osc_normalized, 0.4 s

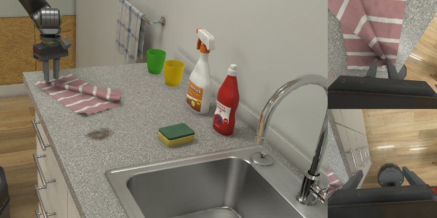R 612 113 1051, 0 0 -100, 0 -100 0, 110. L 440 387 947, 2 0 -100, 33 -95 1, 26. Camera 1968 67 1643, -79 40 -46, 41 91 9

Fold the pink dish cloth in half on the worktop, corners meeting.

[0.000, 0.002, 0.000, 0.000, 0.000, 0.000, -1.00, 0.003, 0.003, -0.106, 0.004, 0.017, -0.003, 0.53]
